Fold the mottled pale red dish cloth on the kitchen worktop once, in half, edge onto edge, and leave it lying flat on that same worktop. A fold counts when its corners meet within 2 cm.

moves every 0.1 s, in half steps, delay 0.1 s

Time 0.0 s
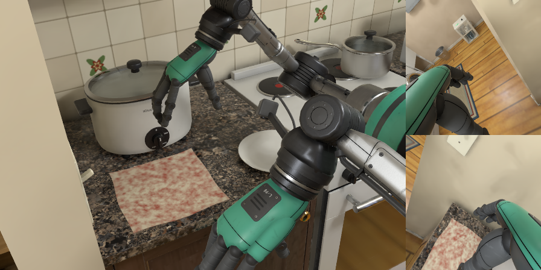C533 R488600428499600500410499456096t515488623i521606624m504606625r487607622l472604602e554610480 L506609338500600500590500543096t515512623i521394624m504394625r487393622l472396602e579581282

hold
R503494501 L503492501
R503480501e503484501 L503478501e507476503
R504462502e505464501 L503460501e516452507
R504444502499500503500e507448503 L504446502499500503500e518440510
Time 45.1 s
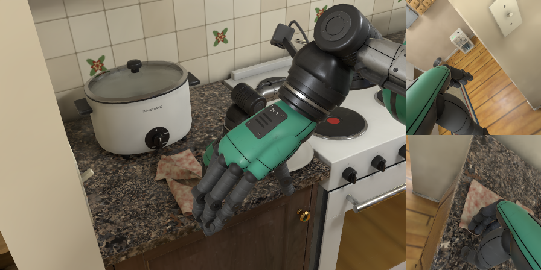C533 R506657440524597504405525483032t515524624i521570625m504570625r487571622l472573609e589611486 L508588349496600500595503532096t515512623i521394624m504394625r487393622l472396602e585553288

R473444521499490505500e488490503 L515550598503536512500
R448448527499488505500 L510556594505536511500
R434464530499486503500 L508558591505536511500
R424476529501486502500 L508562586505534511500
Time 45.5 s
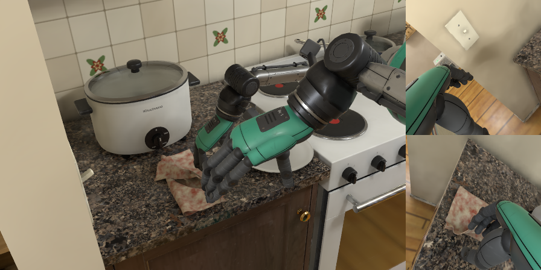C533 R499647444521598505405522476032t515524624i521570625m504570625r487571622l472573609e587609487 L511599369489599504599511507096t515512623i521394624m504394625r487393622l472396602e581557291

R422484529501486502500 L507564585503534512500
R421488527499486503500 L503568582503536512500
R422492529499488503500 L501570579503536512500
R423498530501488502500 L499572575503536512500e478570525
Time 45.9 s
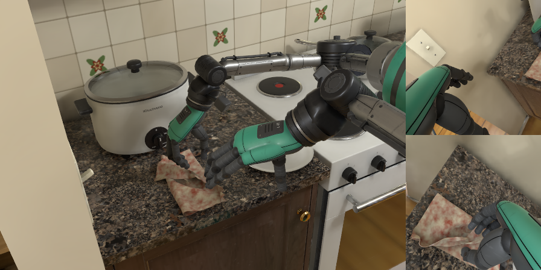C533 R483644450520598507408521466032t515524624i521570625m504570625r487571622l472573609e575602486 L512612387483598509597519482096t515512623i521394624m504394625r487393622l472396602e577564297

R425506534502486499500 L495574573503534512500e480582524
R427518535502488496500 L491576571505534511500e483596526
R436532537502490496500 L489580567505536511500e490600527
R449532531503492498500 L487580564503536512500e497600530
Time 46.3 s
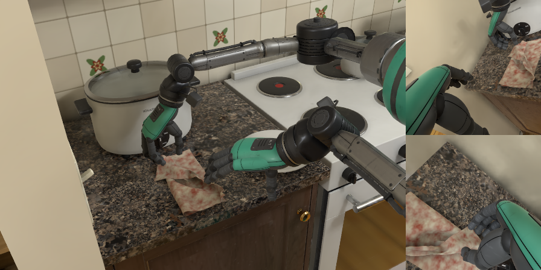C533 R468647457521597509412523458032t515524624i521570625m504570625r487571622l472573609e561589483 L511627402478596516588527460096t515512623i521394624m504394625r487393622l472396602e573579302

R465526523503494498500 L483582561504534514500e504600537
R482516513 L482588560503532512500e511602545
L480592556503530512500e516592549
R500502500499500503500 L483586545503526510500e516572549
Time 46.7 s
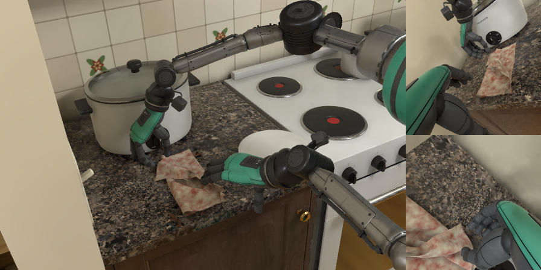C533 R462651461523597511414526455032t515524624i521570625m504570625r487571622l472573609e551578477 L508643415476594524573534441096t515512623i521394624m504394625r487393622l472396602e573599310

L484574535502520508500e511544542
L487556524501514506500e507522535
L490542515500510504500e507518526
L494522506
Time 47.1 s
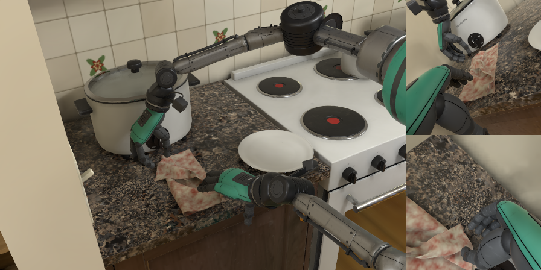C533 R462651461522597511414524455032t515524624i521570625m504570625r487571622l472573609e552579477 L505657423475592528562538432096t515512623i521394624m504394625r487393622l472396602e575609319

hold
hold
L499500498
L499502498
L500514500
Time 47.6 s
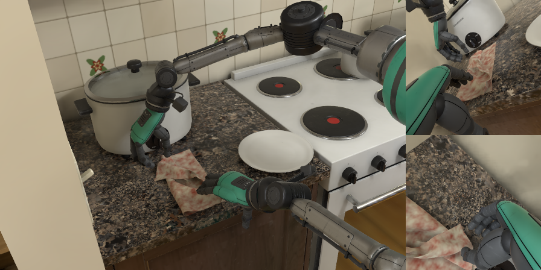C533 R462651460522597511414525455032t515524624i521570625m504570625r487571622l472573609e552579477 L505659424474592529561539431096t515512623i521394624m504394625r487393622l472396602e576610321

L503526501503500501500
L505532501
L505530501500500500500
L504524502
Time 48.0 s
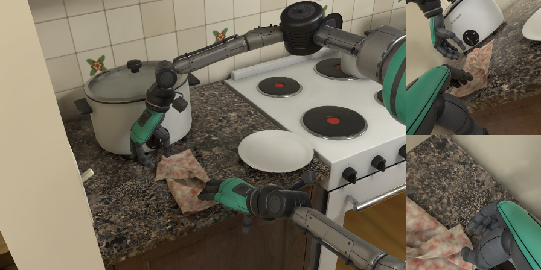C533 R462651460522597511414525455032t515524624i521570625m504570625r487571622l472573609e552579477 L505664424474592530561540431096t515512623i521394624m504394625r487393622l472396602e577613322

L503518501
L500510500
L500504500
L498502501
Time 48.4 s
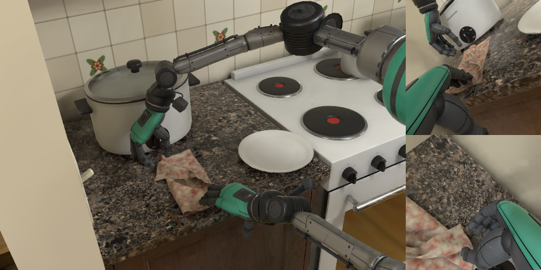C533 R462651460522597511414525455032t515524624i521570625m504570625r487571622l472573609e552579477 L506667424474592529561539431096t515512623i521394624m504394625r487393622l472396602e578614323

L498502501
L500502500
L500502500
L500502500
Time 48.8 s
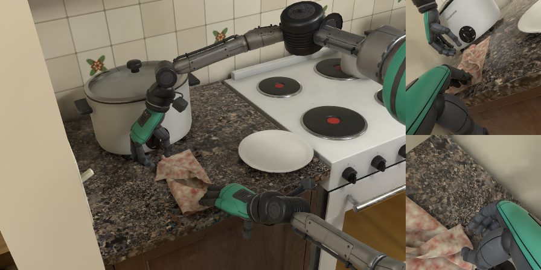C533 R462651460522597511414525455032t515524624i521570625m504570625r487571622l472573609e552579477 L505668424474592529561539431096t515512623i521394624m504394625r487393622l472396602e578614324

hold
hold
R503506498502496496500
R510518497505488492500 L500502500
R510528497506482491500
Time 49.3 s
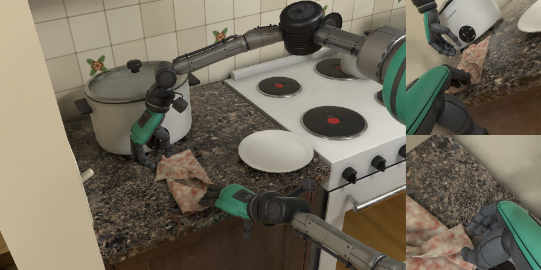C533 R462652460523596513415526454032t515524624i521570625m504570625r487571622l472573609e551579477 L505668424474592529561539431096t515512623i521394624m504394625r487393622l472396602e578614324

R504532500504482495500
R501530502501486497500 L501500502
R501524502500492500500 L501502502
R501516502498496501500
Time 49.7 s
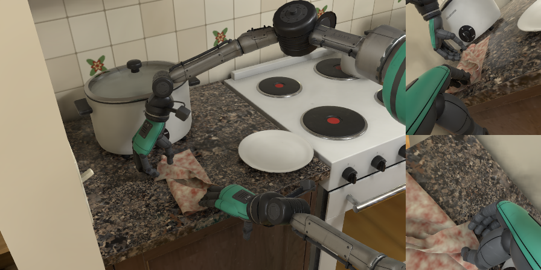C533 R463659460525595517422530445032t515524624i521570625m504570625r487571622l472573609e547577474 L505668425474592529561539431096t515512623i521394624m504394625r487393622l472396602e578615324

R501508502
R501504502 L500500500
R501504502 L498502501
R498504501
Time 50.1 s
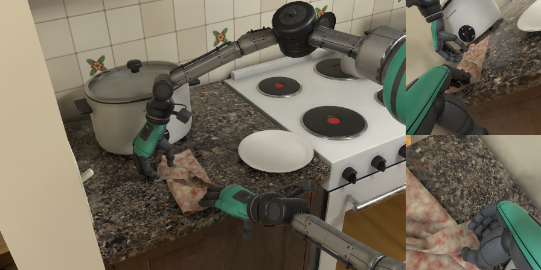C533 R463660460524596517422529444032t515524624i521570625m504570625r487571622l472573609e547578473 L505669425474592530561539431096t515512623i521394624m504393625r487393622l472396602e578615325

R489504502
R480504502 L500502500
R475504501
R473504502i500504501
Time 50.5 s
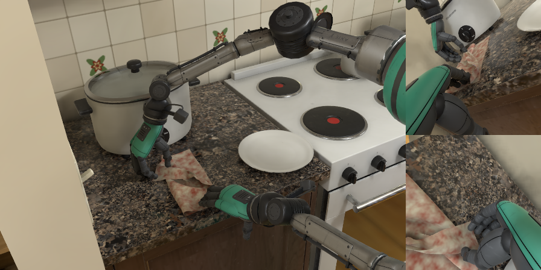C533 R462660461524596517422529444031t515524624i521568625m504570625r487571622l472573609e545578471 L505669425474592530561539431096t515512623i521394624m504393625r487393622l472396602e578615325

R473506502 L498504501m500501501
R475506501i500506501 Lm500502501
R478508502503500501500i500507502 L498502501
R480506502
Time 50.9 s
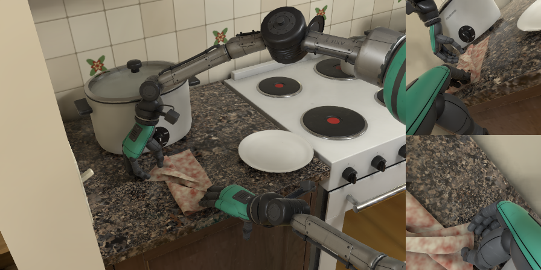C533 R456661461524596517422529444030t515523624i521566624m504570625r487571622l472573609e539578466 L505669425474592530561540431096t515512623i521394624m504393625r487393622l472396602e578615325

R486506504i500509502m500501501
R492506502i500510502 L498504501
Ri501511502 Lm500503500
Ri501512502
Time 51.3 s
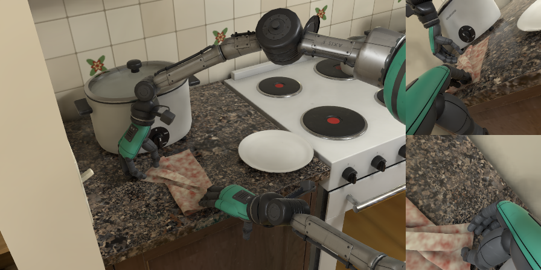C533 R454661461524596517422529445030t515523624i521566625m504570625r487571622l472573609e536578461 L505669425474592530561540431096t515512623i521394624m504393625r487393622l472396602e578615325

R498508501m500501500 Lm501503500
Ri500513502
L497504499
R498508501i500514502
Ri501514501 L498504501m500503501
Ri501515501
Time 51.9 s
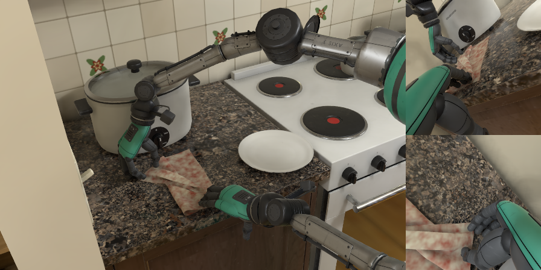C533 R454660461524596517422529445031t515523624i521567625m504570625r487571622l472573609e536577461 L505669425474592530561540431096t515512623i521394624m504393625r487393622l472396602e578615325

Ri501515501 L498506501
R498508497 Lm500504501
R497508490501504497500i500514502 L497504499i500501500
R494508483499508498500
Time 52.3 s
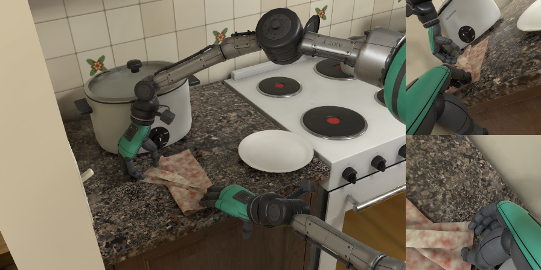C533 R454660461523596517422529445032t515523624i521570625m504570625r487571622l472573609e536577461 L505669425473592530561540431096t515512623i521394624m504393625r487393622l472396602e578615326

R495510477498512501500
R497512476495514508500 L497506499
R500514477492512514500
R501514483488510519500i502511501
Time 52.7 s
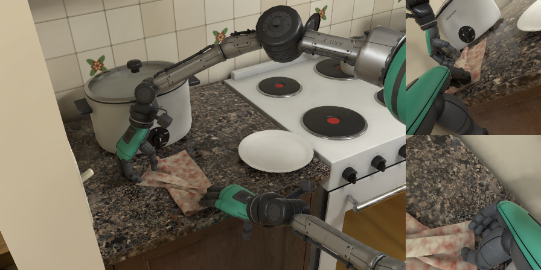C533 R453660457522597514417526450033t515523624i520572626m504571625r487571622l472573609e537576462 L505669425474592530561540431096t515512623i521394624m504394625r487393622l472396602e578615325

R504512488486508523500
R506512494487504524500
R505512497486502523500i501508501
R504510500490500518500i501505501 Lm501503502
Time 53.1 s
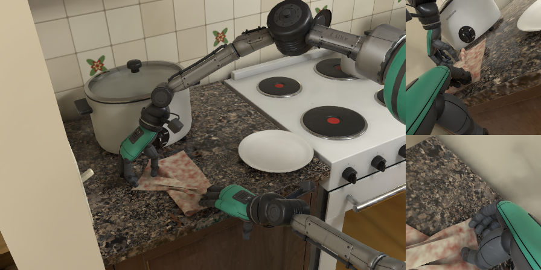C533 R452661454507600504412508453035t515523624i521576626m504571625r487571622l472573609e544576471 L505669425473592530561540431096t515512623i521394624m504394625r487393622l472396602e578615325

R503506501t500501500i500503500r500499500l500499500 L499504498i500501500
Rt500508499i499493499m500498500r500496500l500496500 Li500503501
R501506502t501517496i499487497m500495499 L499506498
R504506502t502524492i499482496m500493498 Li500501501m500504501
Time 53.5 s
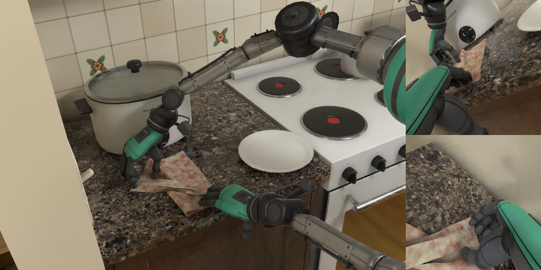C533 R453661453498600499412498453035t515525624i522578626m504570625r487570622l472571609e549579475 L505669425473592530561540431096t515512623i521395624m505393626r487393622l472396602e578615325

R505506504t502521493i499485497m500493498r500497500l500497500 L500506500
R504504502i500490498m500494499r500496500l500497500 Li500500499m499503500
R504504502r500496500l500496500 L500504500
R504506502t500504499i500494499m500496500r500496500l500496500 Lm499503500
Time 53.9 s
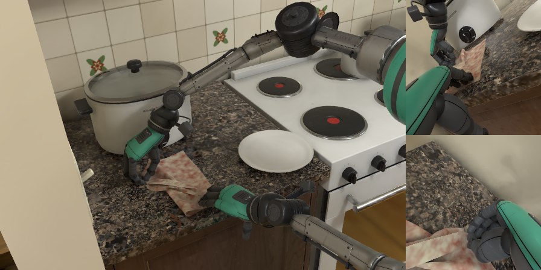C533 R453662454499600499412499453000t517548617i521560623m504562623r487565622l472567609e549579475 L505669425473591530561540431096t515512623i521395625m504394626r487393622l472396602e578615325

R504506502t500504499m500496500r500496500l500496500
R505506504t501505499i499494499l500496500 Li501498499
R505508504t501506498i500493498m500497499r500497500
R505508504t501506498i500492498m500497499r500497500l501497500 Li501497499
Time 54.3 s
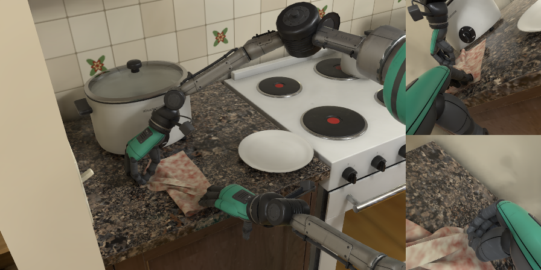C533 R454662454498600499412498453000t516550618i521559623m504557623r487560622l472562609e550579476 L505669425474592530561540431096t515512623i521396625m504394625r487393622l472396602e578615325

R508508505t501507498r500497500
Rm500497500l500498500
Rt501507497i499491497r500498500l500498500 Li500497499m500502501
Rt501508496i499490497m500497499r500498500l500498500
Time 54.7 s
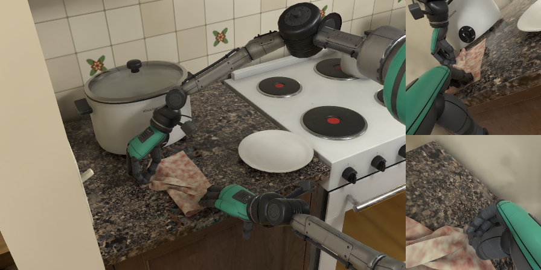C533 R454662454498600499412498453000t516551619i521559624m504555623r487557622l473559609e551580477 L505669425474592530561540431096t515512623i521395624m504394625r487393622l472396602e578615325

Rr500498500l500498500
Li500501500
Rt502509496i500490497m501497500r500499500l500499500
Rl500499500 Lm501502500
Ri499489497r500499500
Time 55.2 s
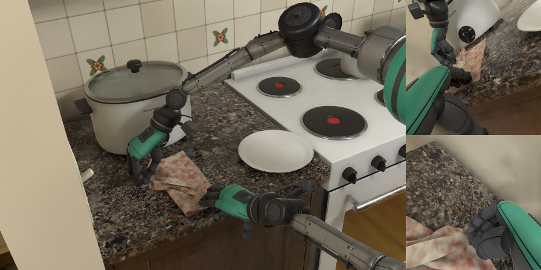C533 R454662454498600499412498453000t516551619i521558624m504554623r487555622l472557609e551580477 L505669425474592530561540431096t515512623i521394624m504394625r487393622l472396602e578615325

Rt501510495i499489496m500497499r500499500l500499500
Rl500499500
Ri499489496m500497499r500499500
Rt502511495l500499500 Lm500503501
hold
R499500503498500501500 L498504501
R503496505498500504500i500488496r500499500
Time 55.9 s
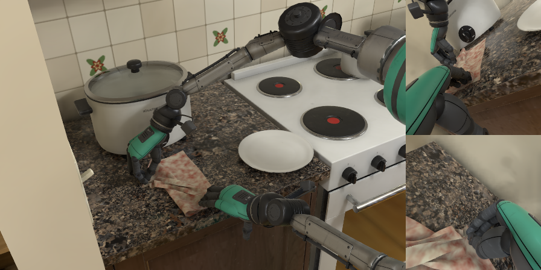C533 R455662454498600499412498453000t516550620i521558625m504553624r487553622l472555609e551580477 L505669425474592530561540431096t515512623i521394624m504393625r487393622l472396602e578615325

R506488506495500508500m500497499
R509476504493498511500t502511495l500499500
R510466501490498515500m500497499r500499500
R510464501490498518500t502511495
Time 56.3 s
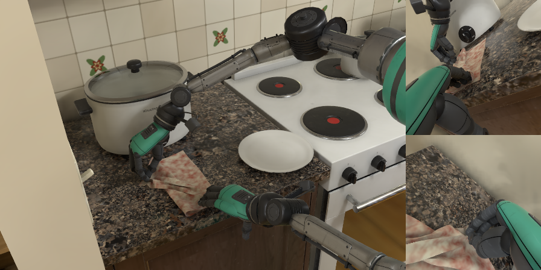C533 R455659455493600496412492453000t516552619i522557625m504551623r487552622l472555609e557585481 L505669425474592530561540431096t515512623i521394624m504394625r487393622l472396602e578615325

R510464505488498519500i498487495m500497499r500499500l500499500
R512466509487496522500t499488505i499499500m500502502r500498500l500498500
R509476506490498515500t499492505i499496500m500498502r500495500l500495500
Rt499492504i500495500m500500501r500499500l500499500
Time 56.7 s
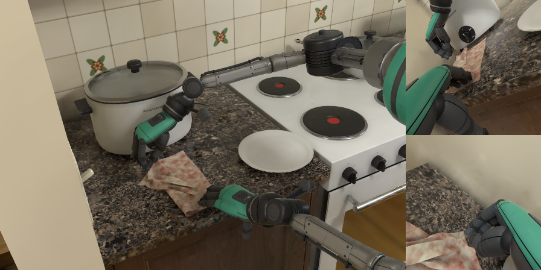C533 R457651456480597488415476453000t516551620i521558625m504551624r487551622l472553609e568599485 L505669425474592530561540431096t515512623i521394624m504393625r487393622l472396602e578615325

Ri500494500r500501500l500501500
Ri500494499
R497500499502498499500t500495501i500497499m500502500r500504500l500504500
R497500499502498496500t500488501i500505500m500510501r500509500l499508500 Lm500504501
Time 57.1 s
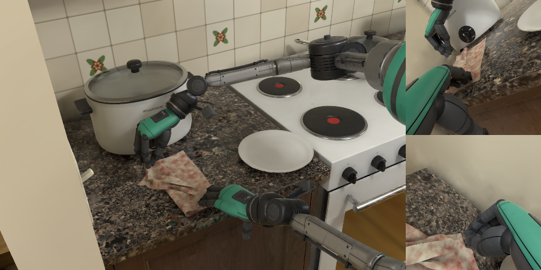C533 R457650456477596486416473453000t515545624i521555627m504550625r487550622l472552609e570601485 L505669425474592530561540431096t515512623i521394624m504393625r487393622l472396602e578615325

R496502498505494492500t500482501i500514501m500511500r500512500l499515500
R495508496509492488500t500483500i500515500m500517500r500515500l500516500
R491510496511492487500r500512500
R491512496510492485500r500508500l501506500
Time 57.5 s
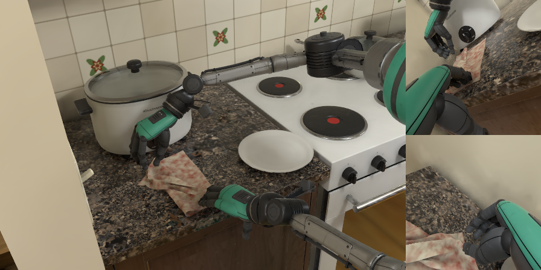C533 R457651456482598489417479449020t515529625i521566627m504562625r487562622l471566609e567598485 L505669425474592530561540431096t515512623i521394624m504393625r487393622l472396602e578615325

R492516495510490485500
R492516495510490485500
R492514502509492488500
R491510501510494489500
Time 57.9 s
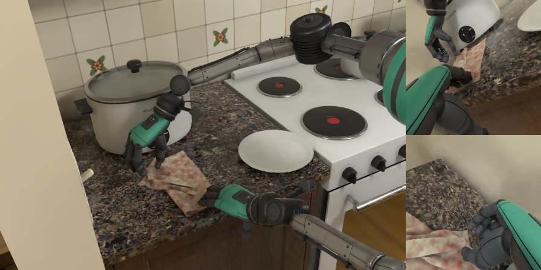C533 R456654455493600495419491442031t515524624i521570626m504570625r487570622l472572609e557584481 L505669425474592530561540431096t515512623i521394624m504394625r487393622l472396602e578615325

R495510496505496492500
R497504495502498496500
hold
hold
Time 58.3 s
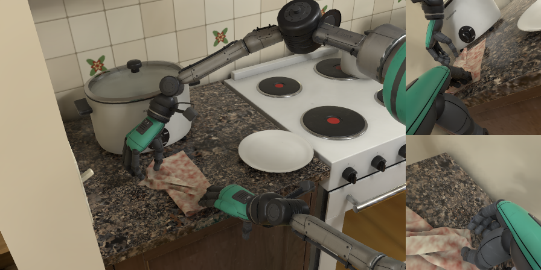C533 R455656454499600499420498440031t515524624i521570626m504570625r487570622l472572609e550577476 L505669425474592530561540431096t515512623i521394624m504394625r487393622l472396602e578615325

hold
R500508500
R501520502501498502500 Lm499504501
R502526503
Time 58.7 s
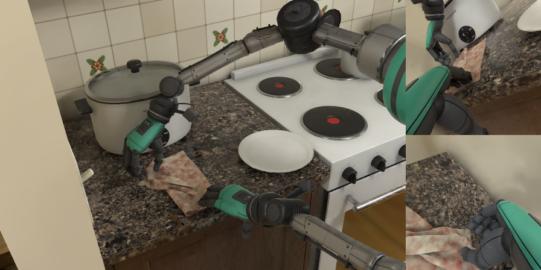C533 R455657455499600499420498440031t515524624i521570626m504570625r487570622l472572609e550577476 L505669425474592530561540431096t515512623i521394624m504393625r487393622l472396602e578615325

R501526502
R500520500
R500514500
R500510500 Lm500504502
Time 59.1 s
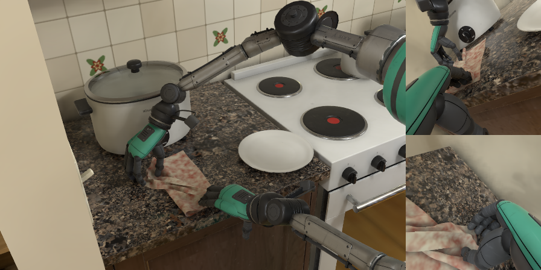C533 R455661455498600499421498439032t515523624i521569626m504570625r487570622l472572609e549578475 L505669425474592530561540431096t515512623i521394624m503394625r487393622l472396602e578615325

R500508500i499498499r500499500
R501508502t500505499i500497499m500499500r500495500l500495500 Lm501504501
R504508502t501514497i500492498m500497499r500494500l500494500 L497506499499500498500
R505506504t502523493i500488497m500494498r500495500
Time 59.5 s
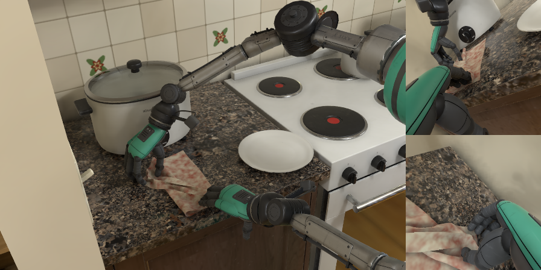C533 R455661455498600499421498439029t515524624i521567625m504570625r487568622l472570609e548578475 L505669425474592530561540431096t515512623i521394624m504393626r487393622l472396602e578615325

R506506506t503523493i499489497m500494498
R505504504t502516495i499492498m500495499r500498500l500498500 L499504498
R505504504i500495499m500496500r500497500l500497500
R505506504t501508498i500493499m500497500r500496500l500496500 Lm500504501
